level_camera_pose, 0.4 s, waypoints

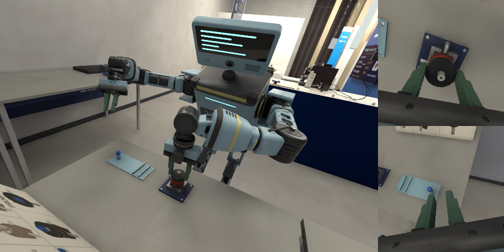R -296 289 663, 3 74 -67, -100 1 -4, 19. L 18 413 454, -1 100 0, 94 1 -35, 50. Base. Camera 486, 6 44 89, 99 -13 0
R426572416503574433400501496019 L505603363499600500594501465050 B500500500

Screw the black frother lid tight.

L505603363499600499594501465060
